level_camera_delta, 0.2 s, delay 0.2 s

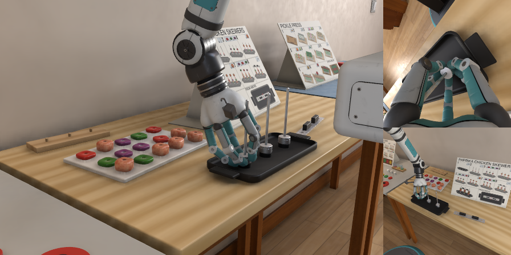R 112 304 811, 42 90 -9, -60 35 72, 24, tips 0 -19 146, 16 -9 147, 19 11 145, -7 17 144, -18 -3 146. Base. Camera 334, 0 29 96, 100 0 0

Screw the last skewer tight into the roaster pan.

R500499501501502499503t500499500i501499500m502502500r501501500l499501500 B500500500
